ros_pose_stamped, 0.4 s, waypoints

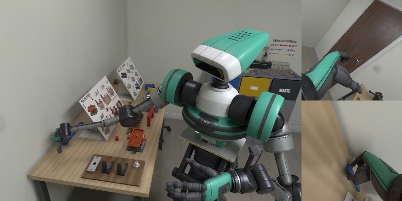R 370 -747 857, -57 -24 -79, 49 -87 -9, 9, tips 16 31 124, 15 64 125, 7 45 63, -10 43 56, -22 41 52. L 461 78 1226, 9 -99 -10, -100 -9 -2, 96, tips 15 12 123, 21 -106 124, 4 -106 125, -13 -107 122, -28 -104 102. Base. Camera 864 265 1686, -71 -53 -47, -61 79 3
right_pose: {position: {x: 0.3696, y: -0.7468, z: 0.8573}, orientation: {x: 0.910, y: 0.256, z: -0.324, w: 0.043}}
right_gripper: {position: 0.0085}
right_thumb: {thumb_x: 0.0156, thumb_y: 0.0311, thumb_z: 0.1237}
right_index: {index_x: 0.0151, index_y: 0.0641, index_z: 0.1252}
right_middle: {middle_x: 0.0069, middle_y: 0.0451, middle_z: 0.0632}
right_ring: {ring_x: -0.0101, ring_y: 0.0429, ring_z: 0.0561}
right_little: {little_x: -0.0221, little_y: 0.0414, little_z: 0.0515}
left_pose: {position: {x: 0.4607, y: 0.0777, z: 1.2259}, orientation: {x: 0.542, y: -0.508, z: 0.499, w: 0.446}}
left_gripper: {position: 0.0960}
left_thumb: {thumb_x: 0.0150, thumb_y: 0.0120, thumb_z: 0.1231}
left_index: {index_x: 0.0211, index_y: -0.1056, index_z: 0.1242}
left_middle: {middle_x: 0.0040, middle_y: -0.1062, middle_z: 0.1253}
left_ring: {ring_x: -0.0126, ring_y: -0.1069, ring_z: 0.1215}
left_little: {little_x: -0.0281, little_y: -0.1044, little_z: 0.1022}
base: {forward: 0.0000, left: 0.0000, turn_left: 0.000}

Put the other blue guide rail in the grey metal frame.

right_pose: {position: {x: 0.3781, y: -0.7421, z: 0.8570}, orientation: {x: 0.910, y: 0.256, z: -0.324, w: 0.043}}
right_gripper: {position: 0.0069}
right_thumb: {thumb_x: 0.0155, thumb_y: 0.0301, thumb_z: 0.1237}
right_index: {index_x: 0.0150, index_y: 0.0632, index_z: 0.1252}
right_middle: {middle_x: 0.0069, middle_y: 0.0451, middle_z: 0.0633}
right_ring: {ring_x: -0.0101, ring_y: 0.0435, ring_z: 0.0552}
right_little: {little_x: -0.0218, little_y: 0.0413, little_z: 0.0518}
left_pose: {position: {x: 0.4603, y: 0.0778, z: 1.2259}, orientation: {x: 0.542, y: -0.508, z: 0.499, w: 0.446}}
base: {forward: -0.0001, left: 0.0000, turn_left: 0.000}
